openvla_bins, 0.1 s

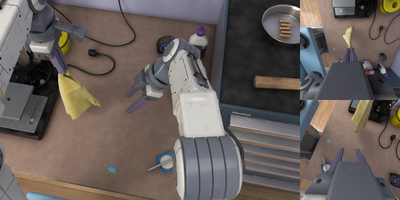R -57 6 829, -52 42 75, -7 -89 45, 40. L -217 -80 727, 1 44 90, 12 -89 44, 2. Camera 924, -1 -45 -89

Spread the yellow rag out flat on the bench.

127 129 130 128 128 136 127 128 128 128 128 125 121 13
